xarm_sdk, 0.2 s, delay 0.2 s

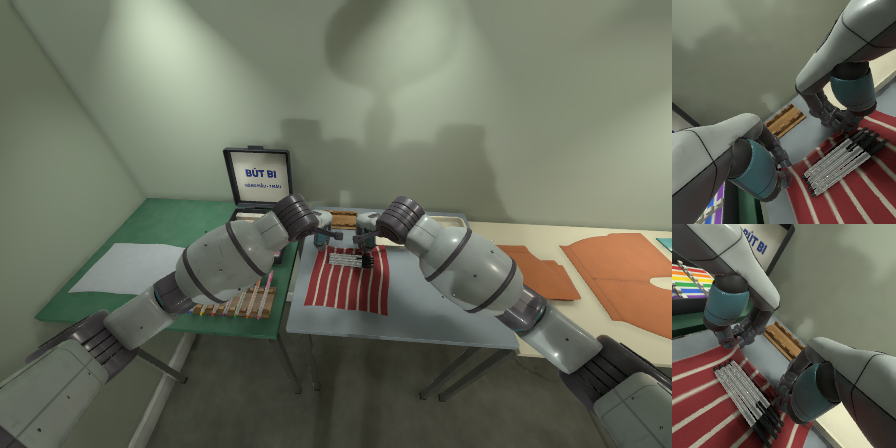R 704 -49 33, -1 0 -100, 95 32 -1, 0, tips 21 52 151, 29 68 154, 7 66 153. L 699 88 38, 0 0 -100, -99 14 0, 0, tips 22 -52 151, 30 -69 154, 6 -64 152. Base. Camera 198 6 643, 70 5 -71, 7 -100 0
right.set_servo_cartesian([704.1, -48.9, 32.8, -179.6, -0.2, 108.5])
right.set_gripper_position(0)
right.move_thumb(20.9, 52.4, 151.1)
right.move_index(29.4, 68.4, 153.6)
right.move_middle(6.5, 66.1, 152.6)
left.set_servo_cartesian([698.8, 87.6, 38.2, 179.9, 0.0, -98.0])
left.set_gripper_position(0)
left.move_thumb(21.6, -52.4, 150.5)
left.move_index(29.7, -69.4, 153.6)
left.move_middle(5.6, -64.5, 151.6)
base.move(0.0, 0.0, 0.0)

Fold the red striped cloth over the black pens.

right.set_servo_cartesian([698.6, -49.1, 36.6, -179.5, -0.2, 108.5])
right.move_thumb(24.2, 69.1, 144.2)
right.move_index(28.9, 56.2, 148.9)
right.move_middle(6.8, 62.9, 150.8)
left.set_servo_cartesian([692.8, 87.3, 42.1, 179.8, 0.0, -98.0])
left.move_thumb(24.0, -67.1, 144.7)
left.move_index(29.2, -56.7, 148.5)
left.move_middle(5.8, -62.5, 150.7)
base.move(0.0, 0.1, 0.0)
